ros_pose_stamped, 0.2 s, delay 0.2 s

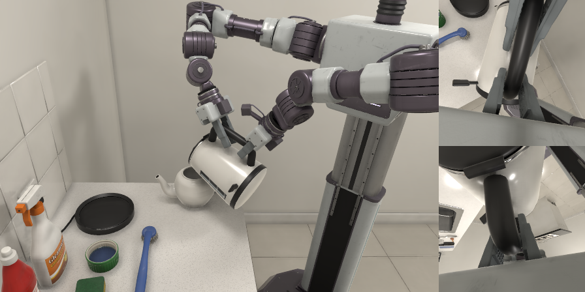R 387 -233 274, -4 57 -82, -100 -9 -1, 24. L 381 -196 261, 3 -58 -81, -100 -9 2, 23. Camera 1037 280 740, -66 -57 -49, -67 74 5
right_pose: {position: {x: 0.3872, y: -0.2334, z: 0.2735}, orientation: {x: -0.706, y: 0.642, z: 0.216, w: 0.206}}
right_gripper: {position: 0.0235}
left_pose: {position: {x: 0.3814, y: -0.1956, z: 0.2609}, orientation: {x: 0.706, y: -0.640, z: 0.218, w: 0.213}}
left_gripper: {position: 0.0227}

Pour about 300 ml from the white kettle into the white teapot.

right_pose: {position: {x: 0.3875, y: -0.2361, z: 0.2777}, orientation: {x: -0.703, y: 0.642, z: 0.221, w: 0.212}}
right_gripper: {position: 0.0000}
left_pose: {position: {x: 0.3814, y: -0.1960, z: 0.2663}, orientation: {x: 0.707, y: -0.643, z: 0.212, w: 0.207}}
left_gripper: {position: 0.0000}
